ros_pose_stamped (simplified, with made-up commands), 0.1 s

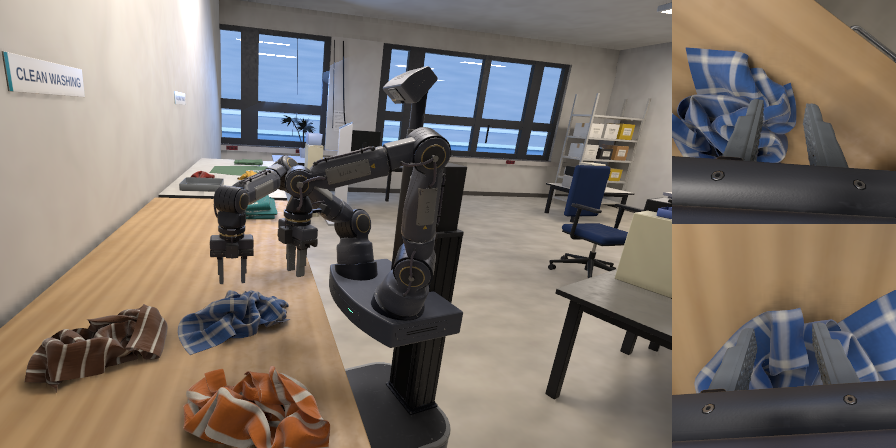R 545 39 869, 0 -1 -100, -99 14 0, 46. L 410 177 941, 0 0 -100, -26 97 0, 33. Base. Camera 692 1012 1318, -40 -87 -28, -91 40 7
right_pose: {position: {x: 0.5454, y: 0.0389, z: 0.8691}, orientation: {x: 0.655, y: -0.756, z: 0.000, w: 0.003}}
right_gripper: {position: 0.0459}
left_pose: {position: {x: 0.4096, y: 0.1767, z: 0.9406}, orientation: {x: -0.132, y: 0.991, z: -0.001, w: 0.001}}
left_gripper: {position: 0.0330}
base: {forward: 0.0000, left: 0.0000, turn_left: 0.000}

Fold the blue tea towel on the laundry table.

right_pose: {position: {x: 0.5450, y: 0.0396, z: 0.8653}, orientation: {x: 0.655, y: -0.756, z: 0.000, w: 0.004}}
left_pose: {position: {x: 0.4096, y: 0.1767, z: 0.9406}, orientation: {x: -0.133, y: 0.991, z: -0.001, w: 0.001}}
